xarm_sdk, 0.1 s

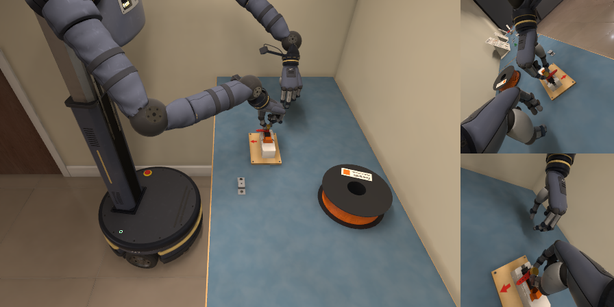R 565 -37 87, 0 0 -100, 76 65 0, 3, tips 14 34 124, 16 60 125, 7 44 69, -10 40 61, -21 39 55. L 619 93 102, 0 0 -100, -11 99 0, 26, tips 15 -27 125, 24 -67 126, 7 -68 125, -10 -40 66, -22 -39 59. Base. Camera 533 -863 729, -9 72 -69, 99 13 1
right.set_servo_cartesian([565.4, -37.3, 86.9, -179.9, 0.2, 130.6])
right.set_gripper_position(29)
right.move_thumb(14.1, 33.9, 123.9)
right.move_index(15.9, 60.4, 124.8)
right.move_middle(6.6, 43.9, 69.4)
right.move_ring(-10.1, 40.3, 61.3)
right.move_little(-20.6, 39.5, 55.0)
left.set_servo_cartesian([619.2, 93.4, 102.1, -179.9, 0.0, -173.8])
left.set_gripper_position(229)
left.move_thumb(14.8, -26.5, 124.6)
left.move_index(23.6, -67.3, 125.6)
left.move_middle(6.7, -67.5, 125.1)
left.move_ring(-9.9, -40.3, 65.8)
left.move_little(-21.7, -39.2, 59.2)
base.move(0.0, 0.0, 0.0)

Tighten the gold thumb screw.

right.set_servo_cartesian([565.6, -37.3, 87.2, -179.9, 0.2, 130.6])
right.set_gripper_position(0)
right.move_thumb(17.6, 58.0, 113.9)
right.move_index(19.4, 38.3, 115.3)
right.move_middle(6.6, 43.9, 66.4)
right.move_ring(-10.2, 40.4, 59.7)
right.move_little(-20.3, 39.5, 53.9)
left.set_servo_cartesian([619.2, 93.3, 102.1, -179.9, 0.0, -173.8])
left.move_thumb(14.8, -26.0, 124.5)
left.move_index(23.5, -67.5, 125.2)
left.move_middle(6.7, -67.7, 125.2)
left.move_ring(-9.9, -40.4, 65.6)
left.move_little(-21.6, -39.2, 59.2)
